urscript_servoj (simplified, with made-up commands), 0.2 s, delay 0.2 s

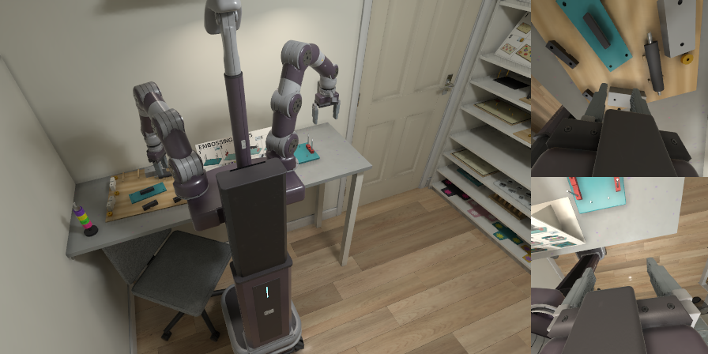R joints 59 11 -1 117 0 53 -59, 231 -471 329, 0 0 -100, 0 -100 0, 94. L joints 16 30 29 93 -1 28 40, 433 298 128, -1 0 -100, 82 -57 -1, 43. Torso joints 901. Base. Camera -912 194 1094, 73 -23 -65, -34 -94 -5
right: servoj([1.0288, 0.1926, -0.0143, 2.0454, -0.0003, 0.9174, -1.0290])
right: rq_move(0)
left: servoj([0.2830, 0.5195, 0.5057, 1.6295, -0.0094, 0.4953, 0.6916])
left: rq_move(138)
set_torso([0.901])
set_base([0.000, 0.000, 0.0000])

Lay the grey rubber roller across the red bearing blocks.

left: servoj([0.2318, 0.6994, 0.4660, 1.4496, -0.0023, 0.5294, 1.0077])
